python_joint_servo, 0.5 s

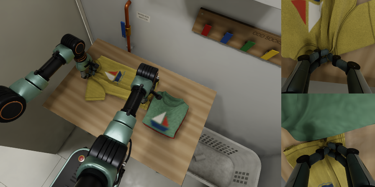R joints 33 -8 54 -7 -87 -166, 591 -162 831, 2 -1 -100, -99 16 -2, 0, tips 0 -5 142, 12 7 144, -12 5 143. L joints 29 -8 61 -6 -88 7, 574 156 828, 3 -4 -100, -100 -5 -3, 0, tips 0 6 142, 12 -7 144, -12 -8 144. Torso joints 807. Base. Camera 288 -279 1608, 36 17 -91, 47 -88 2
right.servo_j([0.583, -0.146, 0.947, -0.130, -1.511, -2.897])
right.gripper.move(0.000)
right.move_thumb(0.000, -0.005, 0.142)
right.move_index(0.012, 0.007, 0.144)
right.move_middle(-0.012, 0.005, 0.143)
left.servo_j([0.499, -0.147, 1.073, -0.096, -1.537, 0.116])
left.gripper.move(0.000)
left.move_thumb(0.000, 0.006, 0.142)
left.move_index(0.012, -0.007, 0.144)
left.move_middle(-0.012, -0.008, 0.144)
torso.move(0.807)
base.move(0.000, 0.000, 0.000)

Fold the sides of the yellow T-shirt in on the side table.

right.servo_j([0.604, -0.151, 0.999, -0.135, -1.515, -2.911])
right.move_thumb(0.000, 0.016, 0.129)
right.move_index(0.012, -0.011, 0.135)
right.move_middle(-0.012, -0.009, 0.136)
left.servo_j([0.538, -0.144, 1.104, -0.092, -1.549, 0.111])
left.move_thumb(0.000, -0.014, 0.129)
left.move_index(0.012, 0.010, 0.136)
left.move_middle(-0.012, 0.010, 0.135)
